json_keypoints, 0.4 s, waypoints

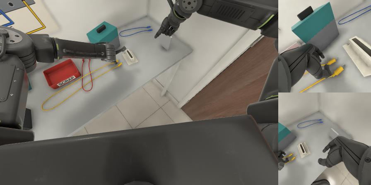R 554 -147 225, -6 59 -81, 76 -49 -42, 13, tips 13 21 104, 13 58 105, 6 36 62, -8 34 56, -18 33 50. L 609 93 28, 11 -18 -98, -86 -51 0, 14, tips 14 -21 90, 14 -58 92, 5 -36 63, -8 -34 56, -18 -33 50. Base. Head -7 64. Camera 116 -8 560, 43 -5 -90, -12 -99 0
{"right": {"points": [561.4, -217.5, 321.7, 541.5, -138.6, 231.9, 566.8, -154.8, 218.1], "thumb": [12.8, 21.3, 104.2], "index": [12.8, 57.7, 105.5], "middle": [5.7, 36.1, 62.0], "ring": [-8.2, 33.8, 55.6], "little": [-17.8, 32.8, 50.3]}, "left": {"points": [596.3, 114.5, 145.2, 594.7, 84.5, 27.8, 623.6, 101.5, 27.9], "thumb": [14.0, -21.1, 90.3], "index": [14.2, -58.2, 91.5], "middle": [5.2, -36.3, 62.6], "ring": [-8.2, -33.8, 56.0], "little": [-17.9, -33.3, 50.1]}, "base": [0.0, 0.0, 0.000], "head": [-0.120, 1.121]}

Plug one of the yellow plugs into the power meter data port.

{"right": {"points": [561.4, -217.7, 321.6, 541.4, -138.7, 231.9, 566.8, -155.1, 218.0], "thumb": [13.0, 21.9, 104.2], "index": [12.6, 57.1, 105.4], "middle": [5.6, 36.0, 62.7], "ring": [-9.0, 33.9, 55.6], "little": [-17.6, 32.8, 50.4]}, "left": {"points": [610.8, 106.0, 127.1, 608.2, 77.5, 9.3, 636.9, 94.7, 9.3], "thumb": [14.0, -21.6, 89.8], "index": [13.6, -58.1, 91.1], "middle": [4.4, -36.3, 62.3], "ring": [-8.3, -34.2, 55.7], "little": [-17.7, -33.3, 49.6]}, "base": [0.0, -0.2, 0.000]}
